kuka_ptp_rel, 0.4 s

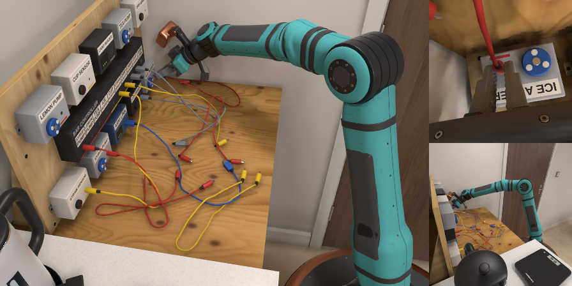R joints 66 17 94 56 42 -80, 527 -748 57, 74 -29 -61, 36 93 -1, 11. Camera 555 428 738, -13 -75 -65, -98 18 -1

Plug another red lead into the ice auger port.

PTP_REL {A1 -0.16, A2 0.26, A3 -0.29, A4 -0.11, A5 -0.10, A6 0.19}
GRIP(0.0)
